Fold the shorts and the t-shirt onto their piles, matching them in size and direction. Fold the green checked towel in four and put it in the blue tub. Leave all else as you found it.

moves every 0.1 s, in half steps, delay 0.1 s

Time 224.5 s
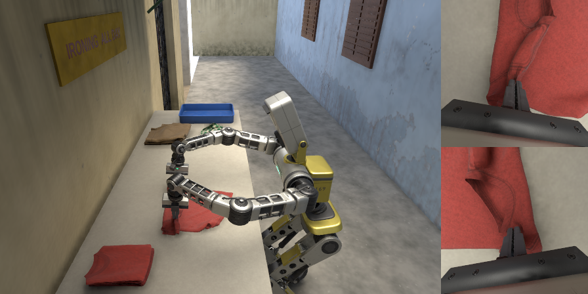C527 R436724571488597480401487497002e505673618 L442722512487597519599513503002e511679467

R481480498499500513500 L475476500501500514500
R485482499498500511500 L480480501502500510500
R490488500498500507500 L485486499501500506500
R494496499 L492492500
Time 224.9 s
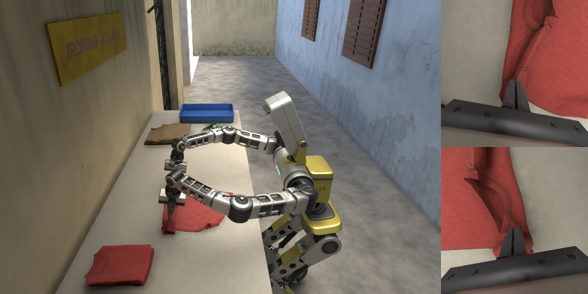C527 R433720571481596478402480497002e506671619 L437718512480596520598520503002e511677467

L498498500500500502500
hold
hold
hold
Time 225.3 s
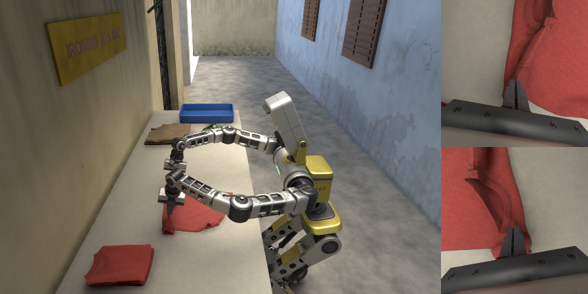C527 R433720570481596478402479497002e506671618 L437717512479596520598521503002e511677467

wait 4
R494494501501500506500 L491492498499500504500
R486488501500500510500 L479486497498500511500
R476484504500500516500 L466480496500500516500
R468484504499500523500 L455480494499500523500
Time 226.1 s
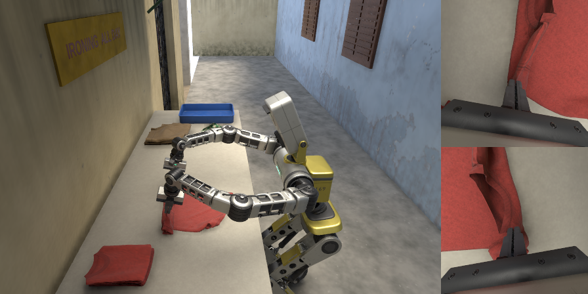C527 R430718571474594479404472497002e506670619 L433715511472594520596528503002e511676468

R459488502498500527500 L443486493498500527500
R455496501498500527500 L437496495499500529500
R453510501500500525500 L437512495499500529500
R457520500499500523500 L441526496500500527500
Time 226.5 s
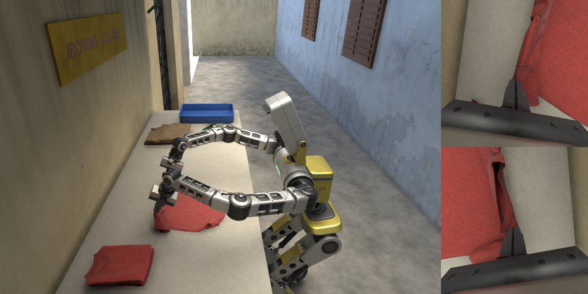C527 R420717571456587478411454497002e506671621 L420714510453586519588547503002e510678470

R461526499498500519500 L446534499499500523500
R465530500500500516500 L452540499499500521500
R471532499499500515500 L463542499500500516500
R477530497499500513500 L473542498501500512500
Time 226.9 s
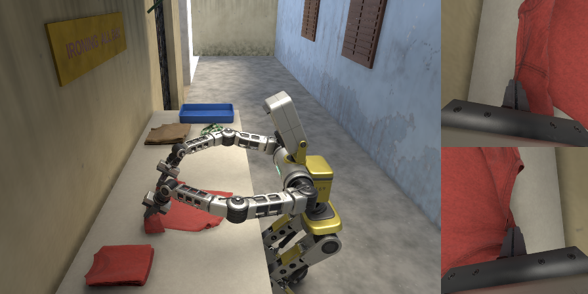C527 R412724571445581477418443497002e505676620 L409722509441578519580560503002e509684473

R485526499500500508500 L482532500500500508500
R491518498 L490524500499500504500
R496510499500500502500 L496512501
hold
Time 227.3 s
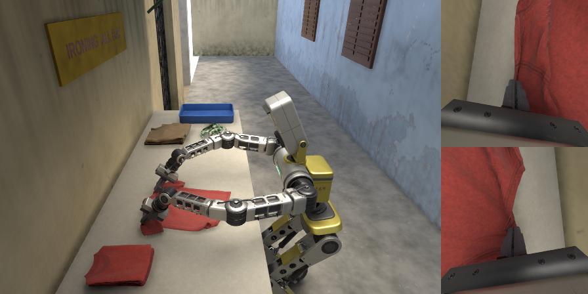C527 R410728571442578477420440497002e504679619 L407728509438576519578563503002e508687474

hold
L500500500
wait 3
R494498501500500500510 L496498499500500500510
R490496500500500500522 L491496498500500502522
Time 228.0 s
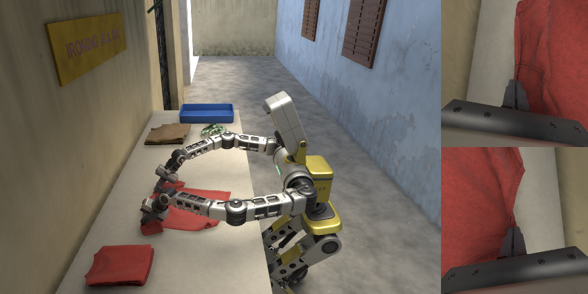C527 R410728571442578477420440497012e504679618 L406728509438576519578563502007e508687475

R490486502500500502500 L495484495
R491470504499500504500 L501468494499500504500
R492448508499500506500 L509444487499500506500
R497436511499500506500 L520432479e518462456
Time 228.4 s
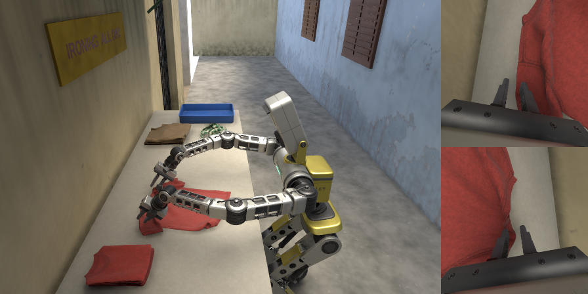C527 R407721572440577477422438497024e505677618 L406720508436574519576565502024e509684472

R501438514499498502500 L533432467503498495500
R504448517497498497500 L542442461504494485500
R508460517499498494500 L548452453505494480500
R512468518498498492506 L554460450507496480506
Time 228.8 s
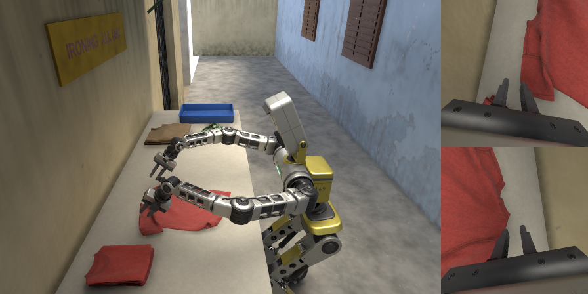C527 R408710575441577475421439497024e506672620 L415707499442579519581558507024e513676463

R516474517498500492500 L558466449507496480500
R518478516499500494500 L560470449505494480500
R518480514499498494500 L562474448504494481500
R518480516498498492500 L563476448505496480500
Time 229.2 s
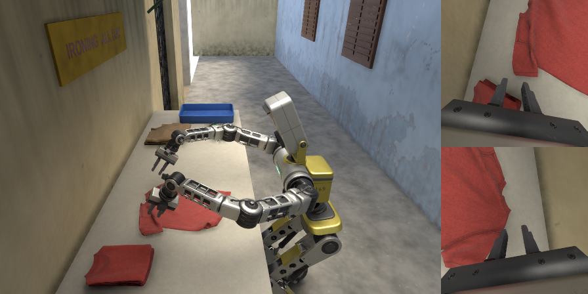C527 R412704579445579474418443497030e507669624 L429700488453586520588545513030e520672453

R520484516498498492500e510480516 L563480448505496480500
R520484514499498494500e511484518 L565484447505496480500
R520482516499498494500 L565486447505496480500
R520484514498498492506 L567488447504496481506
